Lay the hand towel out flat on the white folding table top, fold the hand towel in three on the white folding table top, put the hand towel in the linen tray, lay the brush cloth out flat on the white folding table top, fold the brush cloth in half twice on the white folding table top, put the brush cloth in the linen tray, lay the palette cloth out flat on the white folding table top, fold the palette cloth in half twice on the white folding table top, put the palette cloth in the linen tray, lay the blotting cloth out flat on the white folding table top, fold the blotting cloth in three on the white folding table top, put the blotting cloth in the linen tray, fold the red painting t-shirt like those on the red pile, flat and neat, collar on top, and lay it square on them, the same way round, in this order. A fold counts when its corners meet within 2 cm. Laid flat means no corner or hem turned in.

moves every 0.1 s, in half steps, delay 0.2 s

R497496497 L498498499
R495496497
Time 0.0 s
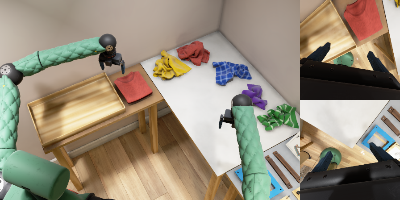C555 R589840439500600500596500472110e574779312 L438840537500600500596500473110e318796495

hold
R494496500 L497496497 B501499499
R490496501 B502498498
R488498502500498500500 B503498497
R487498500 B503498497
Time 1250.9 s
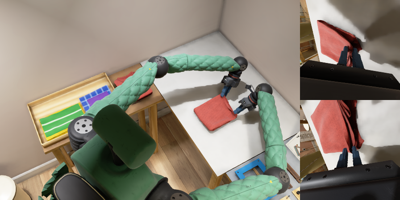C555 R612894499448585495577550540015e625844375 L597892528466586461577549541015e497812517

R507480502507500488500 L504478505506500486500
hold
hold
hold
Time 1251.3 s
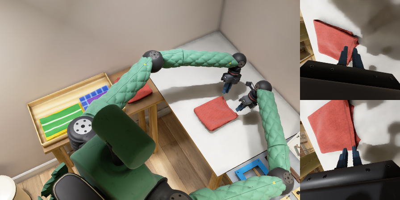C555 R614889499458591500582538542015e628841372 L599887529477591467582537543015e490807522

hold
hold
L494496500
R496496499 L491494498
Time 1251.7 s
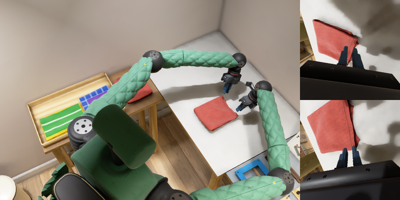C555 R615890499458591500582538543015e628841372 L599888529476591466582537543015e490807522

R496496499
hold
hold
R502486485500500494500 L488496487510500491500
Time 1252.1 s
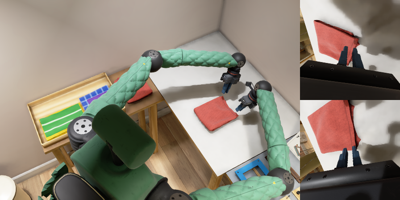C555 R614889499458591500582538543015e628841372 L599887529477591466582537543015e489807522

R505476469500498487500e514482485 L476492476517500480500e454482528
R507470460501498483500 L469486472520500475500
R507470460501498483504 L470484469519500473504
R509472460502498485500 L472486469519500473500
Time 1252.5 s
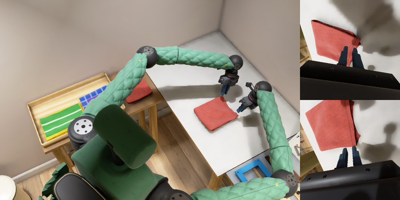C555 R615887495464593500584533543015e630839369 L596887526485595474585526545015e483804527

R509474462502498485500 L472490471520502475500
R509474462502500485497 L472492471520502475500
R507474460502498485500 L472492471520500475497
R504472457500496485500 L471494467519500473500
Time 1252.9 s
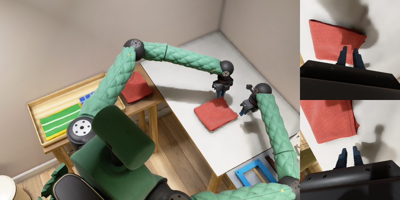C555 R617881487475597501587522545019e634834360 L590885520503599488588503547019e467798534

R499474454500494487500 L470498463519500473500
R498472451500492487500 L470504461517500474500
R496470447499490490503 L470510461518500476500
R496468447499490490500 L469514459519500473500
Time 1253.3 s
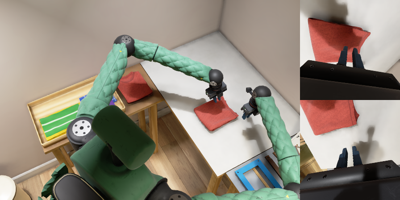C555 R618876478485599501587513547016e637831352 L585885513522598503587479545016e455795538

R499472448499490490500 L470512461517500474500
R498472446499488490500e509480468 L465514460517500474500
R496470447500488492500 L465516460517500474500
R496472445500490492500 L465516458519500473500
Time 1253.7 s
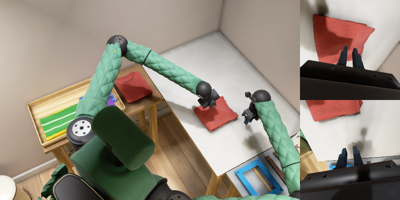C555 R618870467493600500584506554019e640827342 L578888504540590516581458541016e446797540

R495474447500490492505 L469514459518500476500e479548500
R496484466500494494500 L480508475512500484500
R498492486
R498498501498500501497
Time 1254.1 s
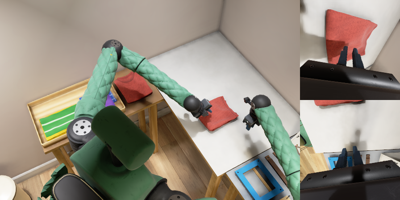C555 R618865456499600500580501560023e642822332 L572891496555579526571439535016e439805541

hold
hold
hold
hold
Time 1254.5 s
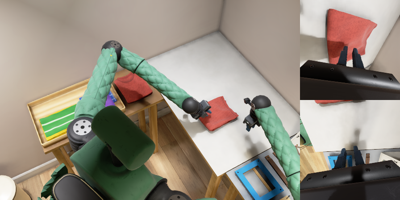C555 R618865455499600500580501560020e642822331 L572892496556579527571438534016e438807541

L498496499
hold
hold
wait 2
R498498499 L500498500
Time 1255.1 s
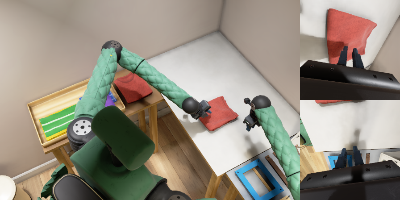C555 R618865455499600500580501560021e642822331 L572891496556579527571438534016e438807541

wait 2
R498496501
hold
L498500499
L501514502
L505528503
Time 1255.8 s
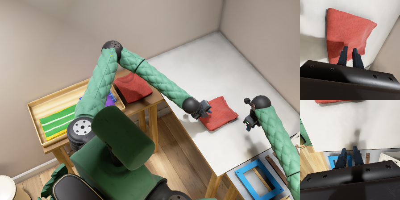C555 R618865455499600500580501560021e642822331 L572891496556579527571438534016e438807541

L505532503
L503526503
L501522502
L498518499
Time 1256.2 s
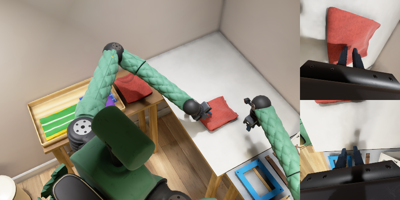C555 R618865455499600500580501560021e642822331 L573897496556579527571438534016e440810540

L498510499e511504497
hold
hold
hold
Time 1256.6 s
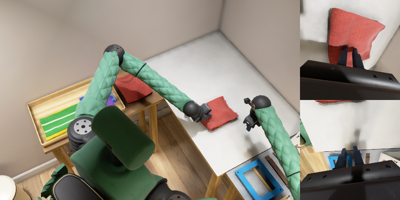C555 R618865455499600500580501560021e642822331 L573901497556579527571438534016e440813540

hold
hold
L498502499
L498506499
L498510499
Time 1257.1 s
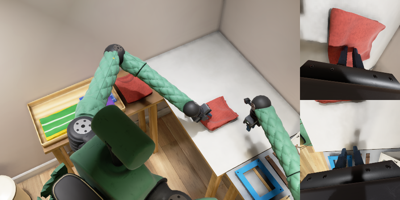C555 R618865455499600500580501560021e642821331 L574901497556579527571438534016e441812540

L498510499
L498494499
hold
hold
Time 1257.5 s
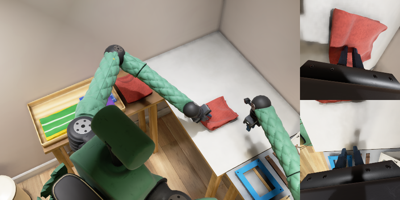C555 R618865455499600500580501560021e642821331 L574902497556578527571438534015e441813540

hold
hold
hold
L493498498
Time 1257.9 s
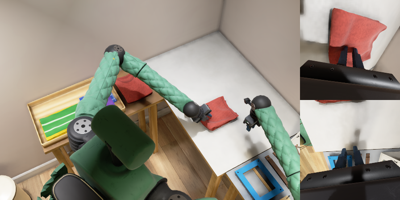C555 R618865455499600500580501560021e642821331 L574902497556579527571438534016e441813540

L483498493
L476498489
L473498487
L471498486
L471500486
